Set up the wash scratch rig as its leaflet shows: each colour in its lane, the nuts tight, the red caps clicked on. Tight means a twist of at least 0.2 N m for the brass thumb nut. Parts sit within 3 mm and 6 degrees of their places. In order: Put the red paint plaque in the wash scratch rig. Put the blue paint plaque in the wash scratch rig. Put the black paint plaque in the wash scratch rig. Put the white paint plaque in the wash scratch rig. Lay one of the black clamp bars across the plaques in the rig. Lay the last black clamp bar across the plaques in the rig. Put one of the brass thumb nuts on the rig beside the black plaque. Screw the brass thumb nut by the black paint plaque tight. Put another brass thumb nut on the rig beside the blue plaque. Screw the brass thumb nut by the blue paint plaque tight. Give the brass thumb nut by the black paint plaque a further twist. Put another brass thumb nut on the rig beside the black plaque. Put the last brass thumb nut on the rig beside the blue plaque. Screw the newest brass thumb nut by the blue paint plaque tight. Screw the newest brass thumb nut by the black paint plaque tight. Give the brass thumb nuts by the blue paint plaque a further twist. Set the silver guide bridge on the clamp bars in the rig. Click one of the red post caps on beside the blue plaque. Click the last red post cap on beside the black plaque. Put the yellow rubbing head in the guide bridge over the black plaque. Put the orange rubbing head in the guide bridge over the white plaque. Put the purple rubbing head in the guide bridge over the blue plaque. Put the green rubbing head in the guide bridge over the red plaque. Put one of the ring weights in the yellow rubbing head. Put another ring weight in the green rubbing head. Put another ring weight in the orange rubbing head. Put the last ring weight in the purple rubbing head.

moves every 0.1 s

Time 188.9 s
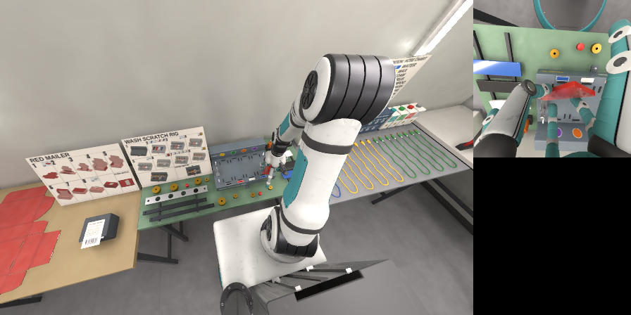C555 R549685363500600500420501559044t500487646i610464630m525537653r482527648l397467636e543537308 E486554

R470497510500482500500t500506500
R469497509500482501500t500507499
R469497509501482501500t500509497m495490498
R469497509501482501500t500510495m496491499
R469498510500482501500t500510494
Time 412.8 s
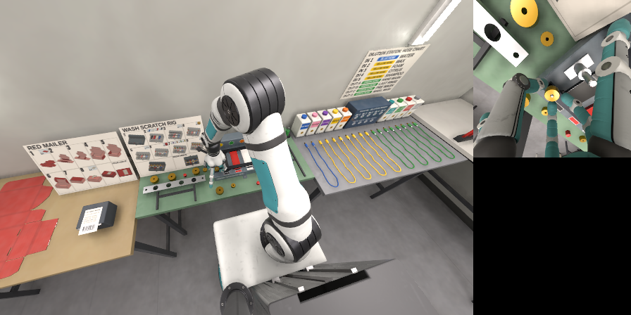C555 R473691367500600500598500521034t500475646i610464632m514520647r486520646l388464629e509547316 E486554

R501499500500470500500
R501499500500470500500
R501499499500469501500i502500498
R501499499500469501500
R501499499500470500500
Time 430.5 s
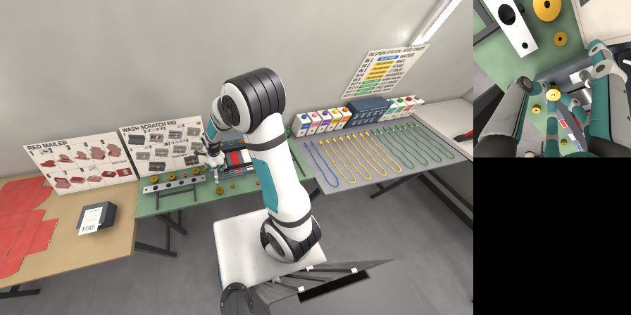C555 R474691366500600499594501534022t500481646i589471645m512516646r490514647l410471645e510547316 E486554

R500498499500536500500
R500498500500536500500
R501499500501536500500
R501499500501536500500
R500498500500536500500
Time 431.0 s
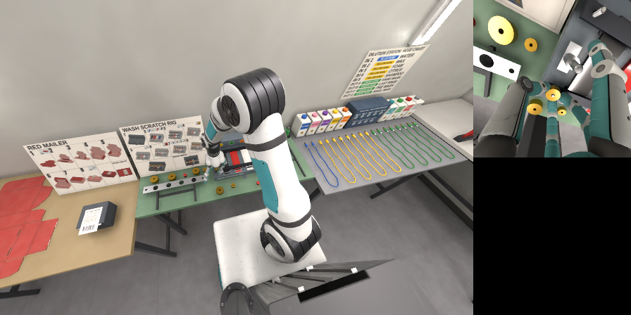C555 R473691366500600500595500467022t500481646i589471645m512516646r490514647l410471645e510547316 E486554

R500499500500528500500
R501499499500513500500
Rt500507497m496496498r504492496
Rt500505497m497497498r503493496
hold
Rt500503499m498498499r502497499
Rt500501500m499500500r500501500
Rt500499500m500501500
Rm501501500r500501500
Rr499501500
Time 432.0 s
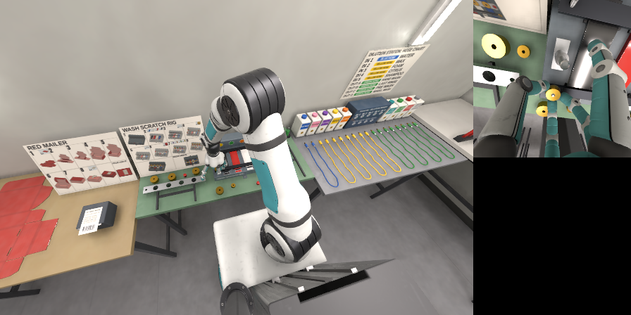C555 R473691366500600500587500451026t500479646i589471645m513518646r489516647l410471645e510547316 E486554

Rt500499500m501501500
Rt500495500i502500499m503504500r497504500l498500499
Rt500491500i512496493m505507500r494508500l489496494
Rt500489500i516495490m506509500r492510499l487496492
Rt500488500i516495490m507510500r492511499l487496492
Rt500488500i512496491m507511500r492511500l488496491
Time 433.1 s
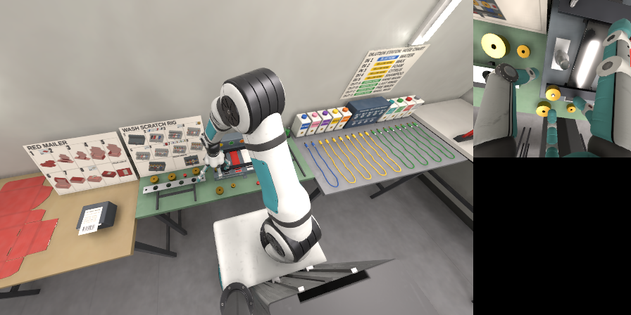C555 R473691366500600500587500451080t500452646i611464631m528539646r472539646l388464630e510547316 E486554

Ri502499498
Ri503499497
Rl499500500
Ri501500498
hold
Ri502499498
Ri502499498
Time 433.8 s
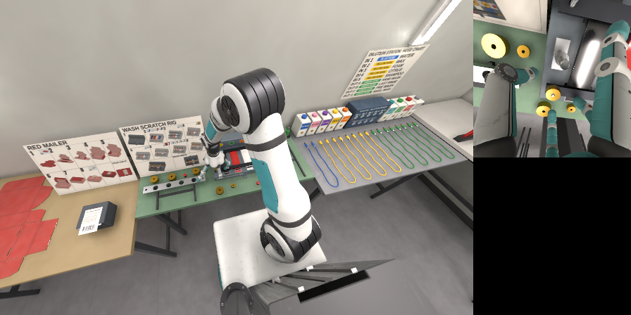C555 R473691366500600500587500451081t500452646i610464632m528539646r472539646l387463629e510547316 E486554

hold
Ri502500498
Ri501500499
hold
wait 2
R501499500500496500500
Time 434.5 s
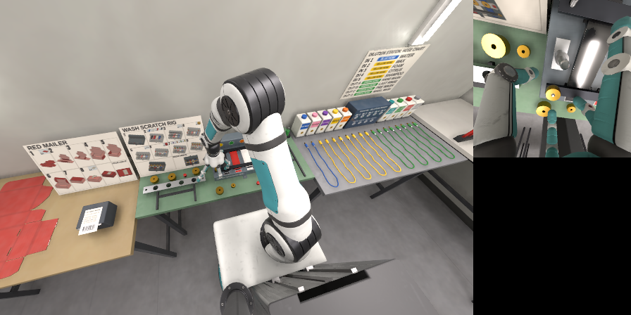C555 R473691366500600500587500451081t500452646i613464629m528539646r472539646l387463629e510547316 E486554

R501499500500488500500
R502499500500481500500
R502499500500479500500
R501499500500479501500
R501499500500480501500
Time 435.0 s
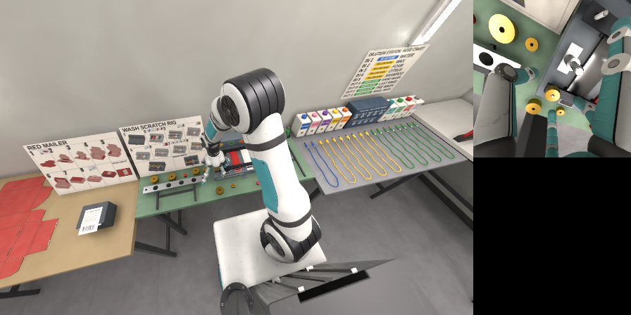C555 R473691366500600500598500481081t500452646i613464629m528539646r472539646l387463629e510547316 E486554

R501499500500480500500
R501499499500480500500
R501499499500480500500
R502499499500484500500
hold
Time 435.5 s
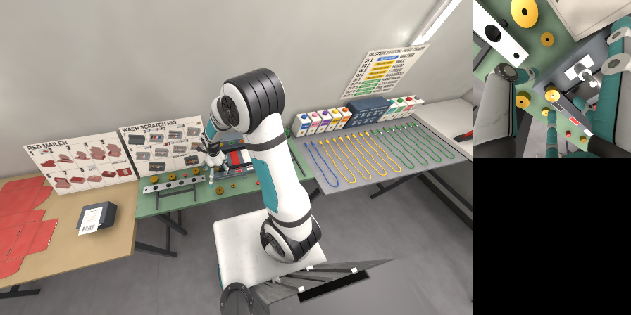C555 R473691367500600500599500515081t500452646i613464629m529539646r472539646l387464629e510547316 E486554

hold
hold
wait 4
Rt500503500m498497500r502497500
Rt500505500m497496500r503496500
hold
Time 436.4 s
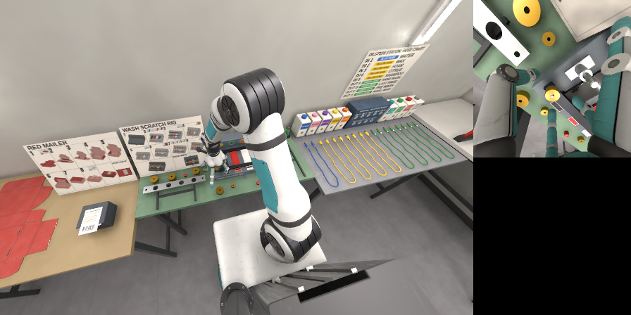C555 R473691366500600499598500518074t500455646i613464629m527537646r473536646l387463629e510547316 E486554

Rt500505500m497496500r503496500
Rt500504500m497496500r503496500
Rt500504500m497496500
Rt500504500m497496500r503496500
Rt500504500m497496500r503496500
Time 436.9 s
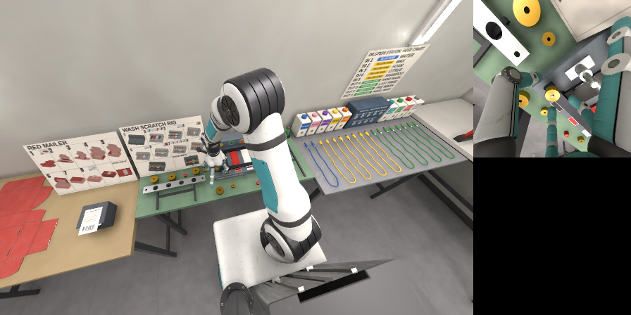C555 R473691366500600499598500518061t500461646i613464629m523531646r477531646l387463629e510547316 E486554

Rt500504500m497496500
Rt500504500m497496500r503496500
Rt500504500m497496500r503496500
Rt500504500m497496500
Rt500504500m497496500r503496500
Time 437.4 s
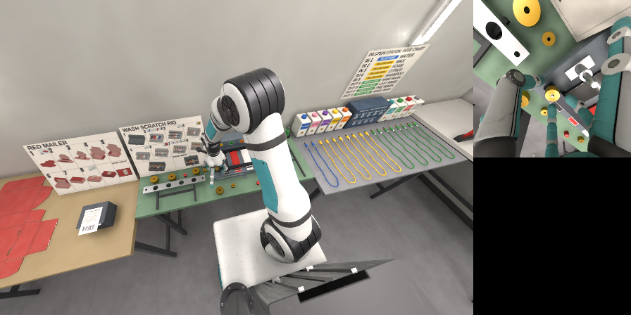C555 R473691366500600499598500518048t500467646i613464629m519526646r481526646l387463629e510547316 E486554

Rt500504500m497496500r503496500
Rt500504500m497496500
Rt500504500m497496500r503496500
Rt500504500m497496500r503496500
Rt500504500m497496500r503496500
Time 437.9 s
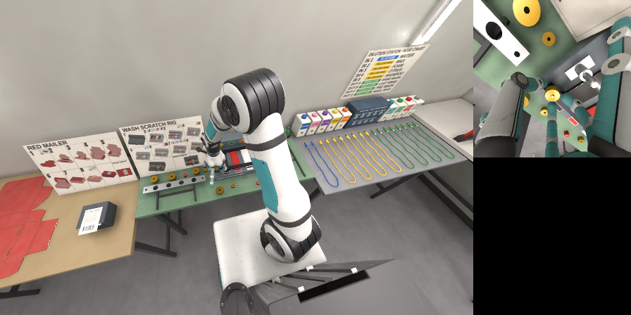C555 R473691366500600499598500518037t500473646i613464629m515521647r485521647l387463629e510547316 E486554

Rt500504500m497496500r503496500
Rt500504500m497496500r503496500
Rt500504500m497496500r503496500
Rt500504500m497496500r503496500
Rt500504501m500500499r503496500
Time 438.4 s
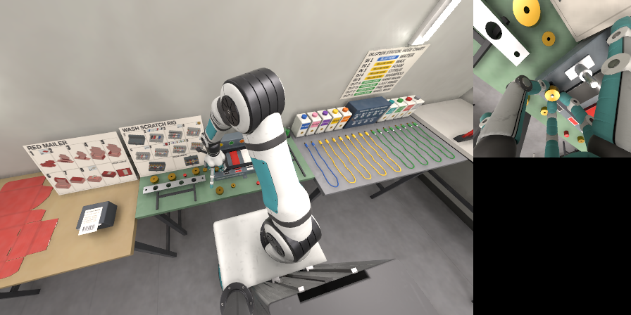C555 R474691366500600499598500518025t500479646i613464629m512516648r488516647l387463629e510547316 E486554

Rt500504500m500500499r500500499
Rt500502498i499500501m497496498r502497498
Rt500505496i495502505m495493497r504495496l503501503
Rt500505496i494502505r504494497l507502506
Ri494502505r504494497l507502506
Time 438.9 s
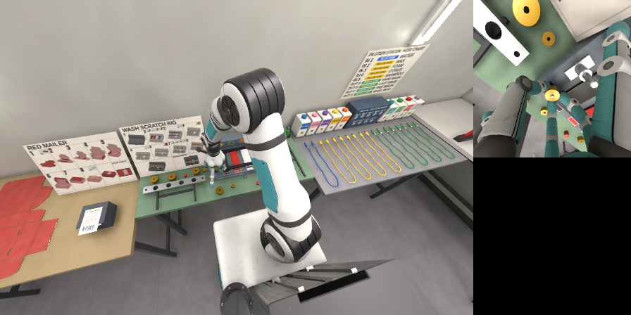C555 R474691366500600499598500518023t500480646i608465634m512516647r489515646l391465633e510547316 E486554

R501499500i494502505l507502506
Ri494502505l506502505
Ri494502505l506502505
Ri494502504
Ri497501502
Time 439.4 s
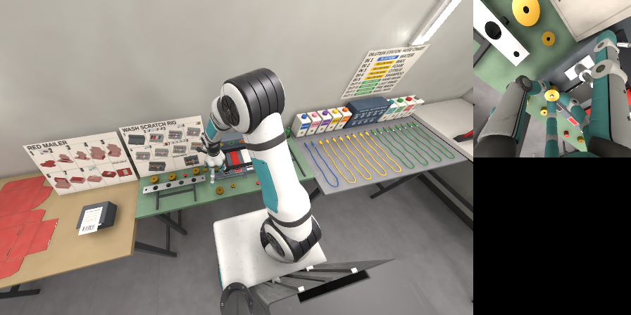C555 R474691367500600499598500518023t500480646i599468640m511515647r488515646l399467639e510548316 E486554

hold
Ri497501502
R501499499
hold
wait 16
R501499499500506500500
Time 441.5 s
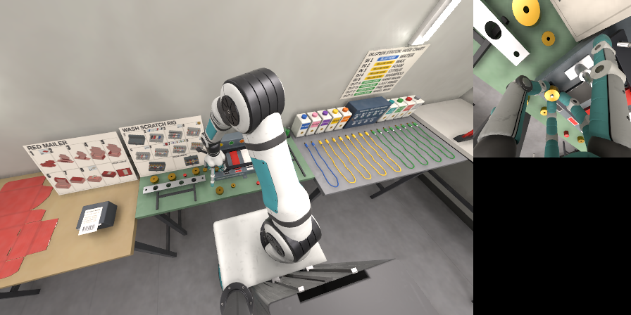C555 R474691367500600500598500518023t500480646i596469642m511515647r489515646l400467640e510547316 E486554

R501499499500519500500
R501499499500528500500
R501499499500531500500t500506497m494494496
R501499499501531500500t500507497r504494497
R501499500501531500500t500508496m493493495r504493496
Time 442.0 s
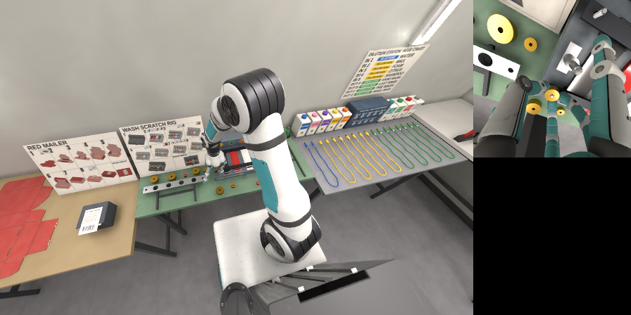C555 R474691366500600500595500470022t500480646i596469642m512515647r489515646l400467640e510547316 E486554

R501499500500524501500t500509496
R501499500500511501500
Rt500507497m494494497r504494497
Rt500506497m495495497r503495497l501500501
R501499499500500500500
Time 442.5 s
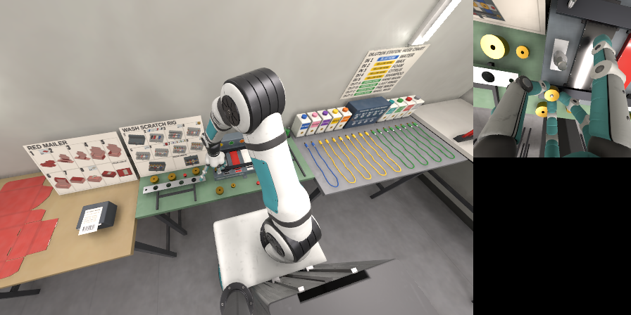C555 R474691367499600500587500451022t500480646i596469642m511515647r489515646l400467640e510547316 E486554

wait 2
Rt500503499m498497499r502497499
Rt500500501m500500501r500500501
Rt500499500m500501500r500501500
Rm500501499r499501499
Rt500499499m500501499r499501499
Rm501501500
Rt500495500i501500499m503505500r497504500l498499498
Rt500491500i509497494m505508500r495508500l494498496
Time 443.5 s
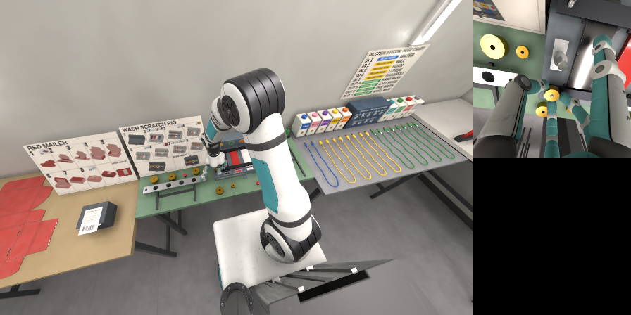C555 R474691366500600500587500450028t500477646i596469642m513517647r487517646l402468641e510547316 E486554

Rt500488501m507510500r493510501l489497492
Rt500488500i510497493m507510500r492511500
Rt500488500i505498496m507510500r492510500l493498494
Rt500489500i504499497m507510500r493510500l496499497
Rt500489500i504498496m507510500r493510500l496499497
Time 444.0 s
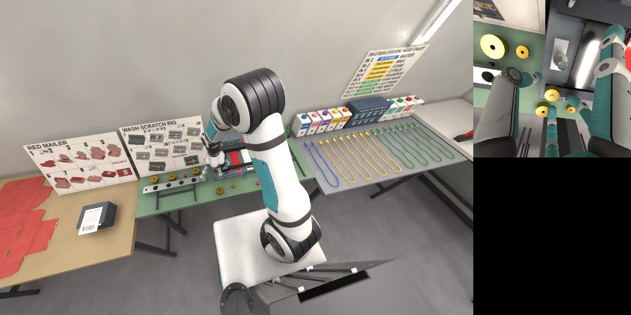C555 R474691366500600500587500450063t500459646i607465635m523531647r477531646l395466636e510547316 E486554

Rt500492500i504499496m506508500r494508500l495498496
hold
Ri503499498l496498496
hold
Ri504499497l496499496
